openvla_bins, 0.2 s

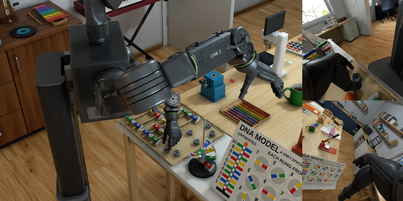R 294 -19 1139, 3 81 58, 98 -13 13, 81, tips 13 -10 103, 18 89 104, 3 89 105, -11 90 102, -24 88 86. L 67 197 1819, -27 85 45, -38 -52 76, 25, tips 12 -13 104, 13 -65 105, 6 -37 62, -9 -34 55, -18 -33 50. Base. Camera 1266, -4 -81 -58

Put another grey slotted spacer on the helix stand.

128 128 128 128 128 128 255 128 128 128 128 128 128 128 128 128 128 128 128 128 128 128 128 135 132 128 128 128 58 128 126 128 128 130 128 128 128 128 128 128 128 128 128 128 128 128 128
